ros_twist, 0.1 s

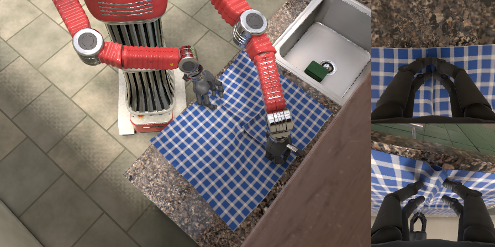R 455 321 934, 28 44 -85, -84 54 0, 38, tips 18 -27 147, 18 27 146, -18 26 147, -18 -27 147. L 712 536 934, 28 23 -93, 64 -77 0, 0, tips 18 2 147, 18 -7 148, -18 -9 148, -18 6 147. Camera 950 166 1990, -35 3 -93, 8 100 0

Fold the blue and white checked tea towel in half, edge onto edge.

right_twist: {linear: {x: 0.004, y: 0.007, z: -0.014}, angular: {x: 0.00, y: 0.00, z: 0.00}}
right_gripper: {position: 0.038}
right_thumb: {thumb_x: 0.000, thumb_y: 0.000, thumb_z: 0.000}
right_index: {index_x: 0.000, index_y: 0.000, index_z: 0.000}
right_middle: {middle_x: 0.000, middle_y: 0.000, middle_z: 0.000}
right_ring: {ring_x: 0.000, ring_y: 0.000, ring_z: 0.000}
left_twist: {linear: {x: 0.000, y: 0.000, z: 0.000}, angular: {x: 0.00, y: 0.00, z: 0.00}}
left_gripper: {position: 0.000}
left_thumb: {thumb_x: 0.000, thumb_y: 0.000, thumb_z: 0.000}
left_index: {index_x: 0.000, index_y: 0.000, index_z: 0.000}
left_middle: {middle_x: 0.000, middle_y: 0.000, middle_z: 0.000}
left_ring: {ring_x: 0.000, ring_y: 0.000, ring_z: 0.000}
